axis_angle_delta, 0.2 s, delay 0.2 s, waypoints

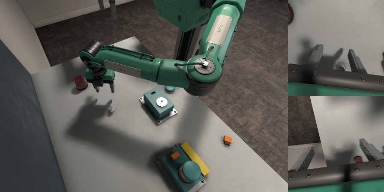R 439 -123 260, 0 0 -100, 0 100 0, 110. L 633 125 58, -1 0 -100, -76 65 1, 60. Camera 751 578 621, -35 -46 -82, -80 60 1

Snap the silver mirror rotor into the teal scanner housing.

right position: 0.0 0.0 0.0
left position: 0.2 0.6 0.0; rotation: -0.91 0.32 0.27 0.3
